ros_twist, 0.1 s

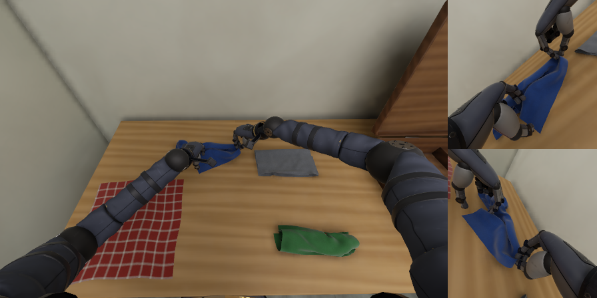R 650 -69 68, 7 8 -99, 70 71 11, 0, tips 15 42 123, 24 53 125, 6 53 124, -10 43 56, -22 41 51. L 585 102 54, 16 -5 -98, -98 14 -17, 52, tips 15 -13 125, 23 -80 125, 6 -81 125, -10 -40 66, -22 -39 59. Base. Head 0 50. Camera 127 0 671, 64 0 -77, 0 -100 0

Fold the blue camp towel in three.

right_twist: {linear: {x: 0.000, y: 0.000, z: 0.000}, angular: {x: 0.00, y: 0.00, z: 0.00}}
right_gripper: {position: 0.000}
right_thumb: {thumb_x: 0.000, thumb_y: 0.000, thumb_z: 0.000}
right_index: {index_x: 0.000, index_y: 0.000, index_z: 0.000}
right_middle: {middle_x: 0.000, middle_y: 0.000, middle_z: 0.000}
right_ring: {ring_x: 0.000, ring_y: 0.000, ring_z: 0.000}
right_little: {little_x: 0.000, little_y: 0.000, little_z: 0.000}
left_twist: {linear: {x: 0.039, y: -0.015, z: -0.057}, angular: {x: 0.04, y: -0.29, z: -0.02}}
left_gripper: {position: 0.052}
left_thumb: {thumb_x: 0.000, thumb_y: 0.000, thumb_z: 0.000}
left_index: {index_x: 0.000, index_y: 0.000, index_z: 0.000}
left_middle: {middle_x: 0.000, middle_y: 0.000, middle_z: 0.000}
left_ring: {ring_x: 0.000, ring_y: 0.000, ring_z: 0.000}
left_little: {little_x: 0.000, little_y: 0.000, little_z: 0.000}
cmd_vel: {linear: {x: 0.000, y: 0.000}, angular: {z: 0.00}}
head: {pan: 0.00, tilt: 0.00}
